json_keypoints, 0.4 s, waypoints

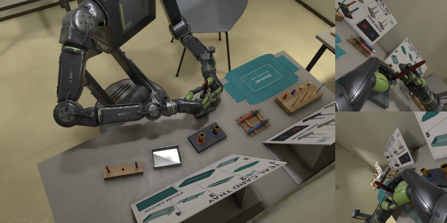R 489 -56 874, 0 100 0, 100 0 0, 8, tips 16 35 124, 24 57 125, 6 59 125, -10 43 56, -22 42 51. L 492 -45 818, 0 -100 0, -100 0 0, 5, tips 15 -36 125, 24 -55 126, 6 -56 125, -10 -43 56, -22 -42 51. Base. Camera 714 -633 1640, -31 45 -84, 80 60 3
{"right": {"points": [489.4, -175.8, 874.5, 475.1, -55.9, 874.0, 502.8, -55.8, 874.0], "thumb": [16.1, 35.1, 124.4], "index": [23.7, 57.2, 125.4], "middle": [5.8, 58.5, 125.4], "ring": [-10.2, 43.1, 56.2], "little": [-22.2, 41.6, 50.8]}, "left": {"points": [491.5, 75.3, 817.9, 479.4, -44.8, 818.4, 504.3, -44.7, 818.5], "thumb": [15.0, -36.1, 124.5], "index": [23.7, -55.5, 125.6], "middle": [6.0, -56.4, 125.3], "ring": [-10.0, -43.0, 56.2], "little": [-22.2, -41.5, 51.2]}, "base": [0.0, 0.0, 0.000]}

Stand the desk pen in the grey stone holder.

{"right": {"points": [489.6, -175.5, 873.2, 479.1, -55.6, 872.9, 499.1, -55.5, 872.9], "thumb": [23.2, 70.9, 106.4], "index": [19.7, 38.6, 116.7], "middle": [5.0, 40.8, 115.6], "ring": [-10.2, 43.1, 55.2], "little": [-21.4, 41.6, 51.7]}, "left": {"points": [491.5, 75.4, 817.7, 482.0, -44.6, 818.2, 502.0, -44.5, 818.2], "thumb": [19.1, -72.7, 105.6], "index": [19.6, -36.6, 116.6], "middle": [4.9, -39.4, 116.3], "ring": [-9.9, -43.4, 55.7], "little": [-21.9, -41.3, 51.5]}}
